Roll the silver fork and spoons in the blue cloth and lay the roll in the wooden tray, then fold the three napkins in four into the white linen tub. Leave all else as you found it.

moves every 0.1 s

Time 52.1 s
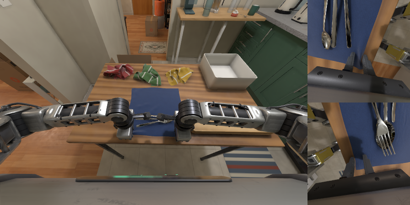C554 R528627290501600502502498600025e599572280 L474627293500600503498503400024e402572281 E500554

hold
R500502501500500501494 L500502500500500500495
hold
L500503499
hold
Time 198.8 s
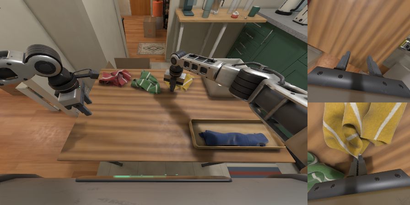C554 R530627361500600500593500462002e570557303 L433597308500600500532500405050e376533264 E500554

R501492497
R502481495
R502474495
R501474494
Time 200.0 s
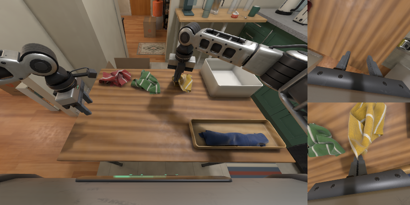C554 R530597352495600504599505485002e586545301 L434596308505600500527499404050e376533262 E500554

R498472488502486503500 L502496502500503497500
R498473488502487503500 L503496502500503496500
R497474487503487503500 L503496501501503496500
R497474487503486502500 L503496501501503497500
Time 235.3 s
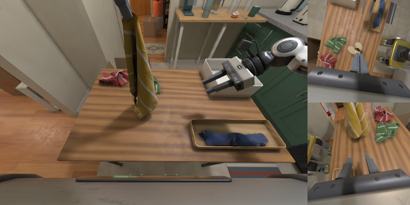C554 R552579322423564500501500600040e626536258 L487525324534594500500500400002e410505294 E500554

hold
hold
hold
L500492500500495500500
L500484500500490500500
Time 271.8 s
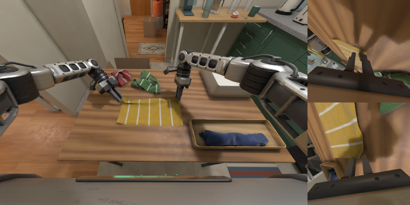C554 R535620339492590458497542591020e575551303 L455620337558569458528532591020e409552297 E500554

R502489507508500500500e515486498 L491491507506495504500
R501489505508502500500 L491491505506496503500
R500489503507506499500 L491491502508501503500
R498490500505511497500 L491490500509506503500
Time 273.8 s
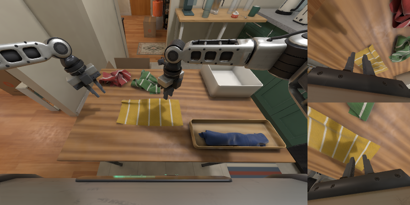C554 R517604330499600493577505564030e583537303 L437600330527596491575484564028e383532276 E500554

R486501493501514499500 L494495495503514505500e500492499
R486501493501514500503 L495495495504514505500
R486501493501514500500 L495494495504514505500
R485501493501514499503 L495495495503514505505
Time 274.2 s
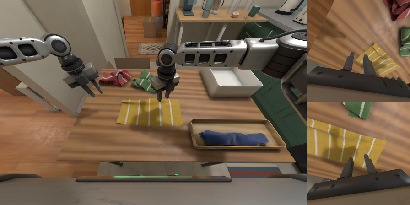C554 R511605327499600495589503546036e579537305 L435598328518598491588488546033e383530276 E500554

R484502493502515499500 L495496496504514505500
R484503493502515499504 L495496496504514505500
R484504493501514500500 L496496496504514505500
R484504494501514500503e487501503 L497496496504514505505
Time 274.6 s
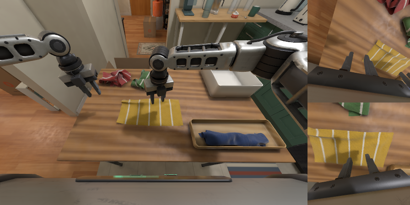C554 R504606324499600497597502526043e574539306 L433596327509599495596492525038e382529275 E500554

R483504494501514500500e486500503 L497497496503514505500
R483505494502515499503e484501503 L496497496503514505500
R483507493502515499500e485504502 L497498497504514504500
R483507494501513500500e485503502 L498498498504513504500
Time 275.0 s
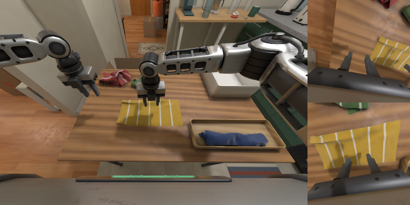C554 R497609321500600500600500504046e567540307 L432595325502600499600498504038e382528274 E500554

R489504496500508500500e490504501 L499499498502508503500
Re498503500 L500500499500503501505
L500500500500500500500
L500500500500500500497
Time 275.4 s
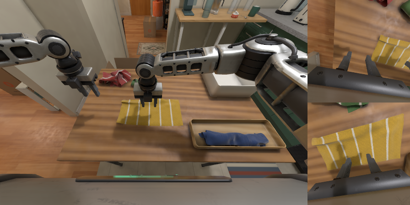C554 R495609320500600500600500500046e565540307 L431595325500600500600500499043e382527274 E500554

hold
hold
hold
R500508501
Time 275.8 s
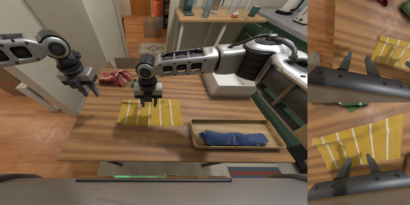C554 R495610320500600500600500500046e565540307 L431595325500600500600500499040e382527274 E500554

R500516502
R500519502
R500519501
R500519502501500500500
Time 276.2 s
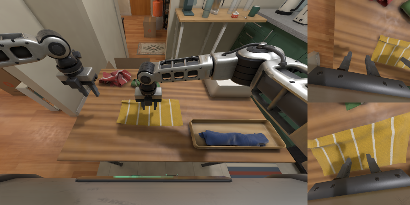C554 R495618321500600500600500500046e564545307 L431595325500600500600500499040e382527274 E500554

R499519502
R499519502
R500517501e496506499
R500510501
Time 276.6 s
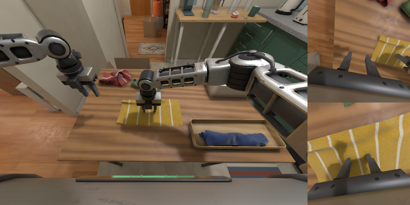C554 R495626322500600500600500500046e562549306 L431595325500600500600500499040e382527274 E500554

R500503501
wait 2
R500500500
R500501500
R500503500
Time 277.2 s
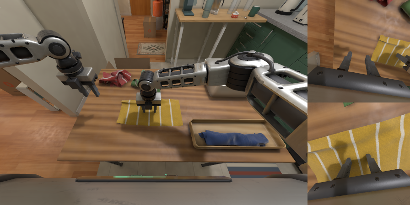C554 R495626322500600500600500500046e562549306 L431595325500600500600500499040e382527274 E500554

R500504500
R500504500
R500504500
R500505500500500500493
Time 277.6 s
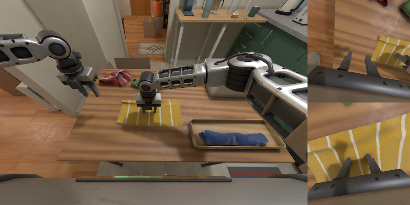C554 R495627322500600501600500500046e562550306 L431595325500600500600500499040e382527274 E500554

R500504500
hold
hold
R500504500500500500494
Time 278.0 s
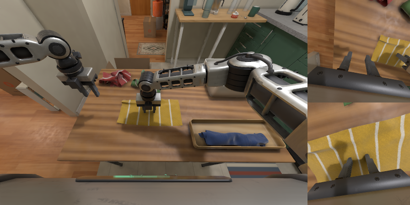C554 R495627322500600501600500500034e562550306 L431595325500600500600500499040e382527274 E500554

hold
R501503500500500500494
hold
R501504500500500500493
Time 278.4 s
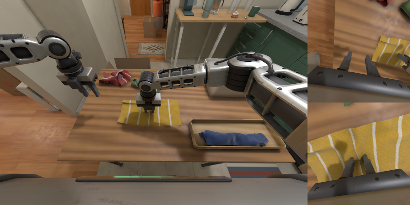C554 R495627322500600501600500500021e562550306 L431595325500600500600500499040e382527274 E500554

hold
R500504499499501500495
hold
R500504499500500500493
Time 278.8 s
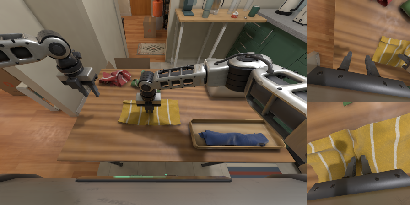C554 R495627322500600500600500499011e562550306 L431595325500600500600500499040e382527274 E500554

hold
R501504500500500500497
hold
R501503500500500500495
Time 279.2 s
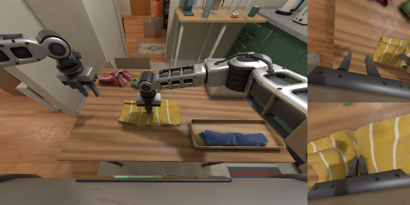C554 R495627322500600501600500499002e562550306 L431595325500600500600500499040e382527274 E500554

hold
R500504500
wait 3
R500495500
R500490499499500500500
R500487500
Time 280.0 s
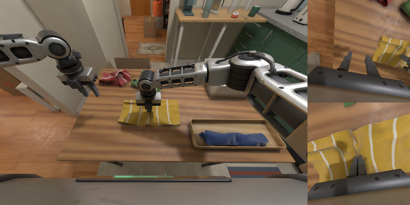C554 R495625322500600500600500500002e562549306 L431595325500600500600500499040e382527274 E500554

R501485500
R500484500
R500484500
R500485500
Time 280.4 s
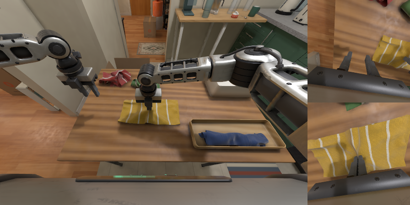C554 R495618322500600500600500500002e564546307 L431595325500600500600500499040e382527274 E500554

R500486500499500499500
R500491500
R500497500500500500500
hold
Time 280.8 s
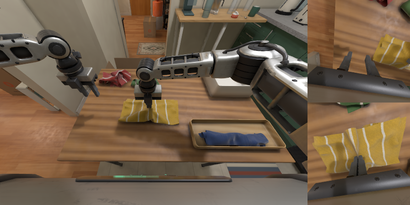C554 R495614322500600499600500500002e564544307 L431595325500600500600500499040e382527274 E500554

hold
hold
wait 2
R500506500
R500511500
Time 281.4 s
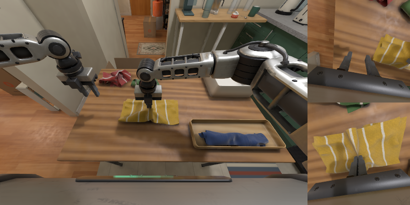C554 R495615322500600499600500499002e564544307 L431595325500600500600500499040e382527274 E500554

R500514500
R499514500
R499514500
R500513500e496503500
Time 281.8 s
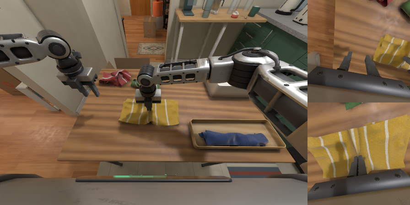C554 R495621322500600499600500500002e563548307 L431595325500600500600500499040e382527274 E500554

R500513500501500500500
R500512500
R500509499
hold
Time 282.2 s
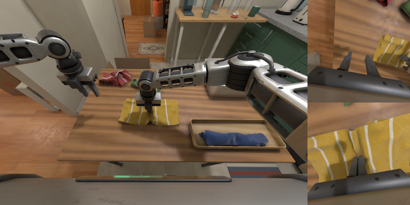C554 R495626322500600500600500500002e562549306 L431595325500600500600500499040e382527274 E500554

hold
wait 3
R500501500500500500515
R500501500500500500508
hold
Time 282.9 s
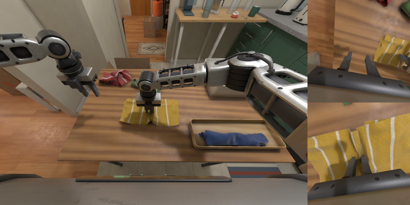C554 R495626322500600500600500500010e562549306 L431595325500600500600500499040e382527274 E500554

hold
R500499500500500500510
R500500500
R500501501500500500511
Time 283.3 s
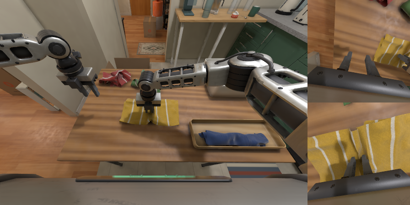C554 R495626322500600500600500500020e562549306 L431595325500600500600500499040e382527274 E500554

hold
R500501500500500500510
R500502499
hold
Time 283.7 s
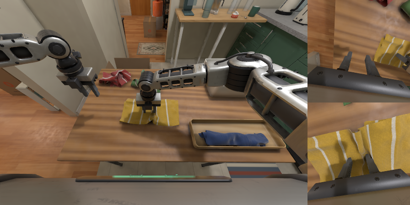C554 R495627322500600500600500500041e562550306 L431595325500600500600500499040e382527274 E500554

R500502500
hold
hold
hold
R500501500
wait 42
R501501500500500500510
hold
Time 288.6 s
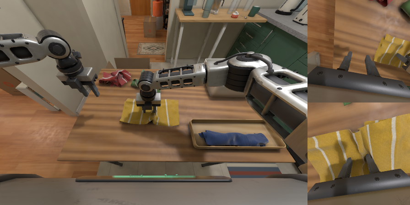C554 R495627322500600500600500500051e562549306 L431595325500600500600500499040e382527274 E500554

R500501500500500500509
R500501500
hold
hold
R500487500
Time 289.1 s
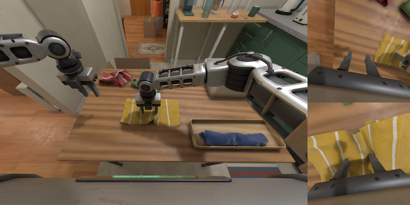C554 R495627322500600500600500500059e562550306 L431595325500600500600500499040e382527274 E500554

R501475500499501501497
R499476500
R497485498500500500500
R493490496
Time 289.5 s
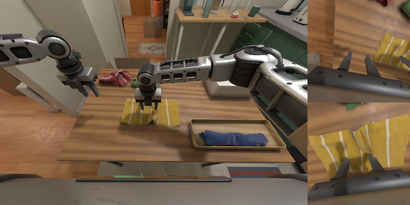C554 R495618321500600500600500499056e563546307 L431595325500600500600500499040e382527274 E500554

R489491494500500500495
R486492492
R484493491500500500497
R480494489
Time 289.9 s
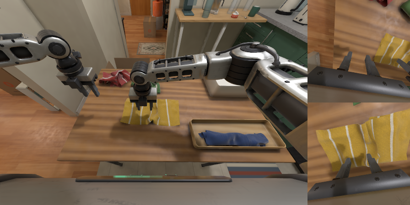C554 R489614318500600500600500499048e559544307 L431595325500600500600500499040e382527274 E500554

R477495487500500500497
R474496485e476496500
R471497483
R468497482
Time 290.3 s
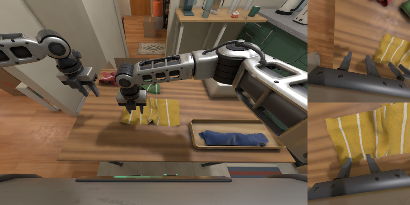C554 R478612312500600500600500499045e548543307 L431595325500600500600500499040e382527274 E500554

R468498482
R479499488
R493500496500500500503
hold
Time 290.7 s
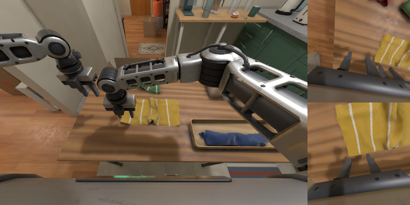C554 R469612307500600500600500499048e540544306 L431595325500600500600500499040e382527274 E500554

R501501500500500500495
hold
hold
hold
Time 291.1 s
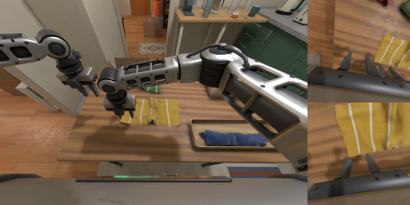C554 R469612307500600500600500499043e540544306 L431595325500600500600500499040e382527274 E500554

R498508499
R496517498
R495521498
R496521498
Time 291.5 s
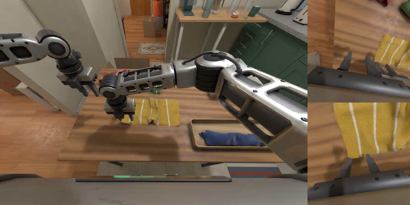C554 R468619306500600500600500499043e538548305 L431595325500600500600500499040e382527274 E500554

R496521498
R496519498500499501500
R498512499
hold
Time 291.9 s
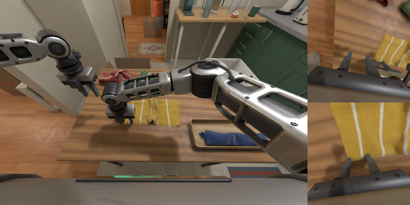C554 R466626306499600500600501500043e536552303 L431595325500600500600500499040e382527274 E500554

hold
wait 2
R500501500
R500502500
R500502500
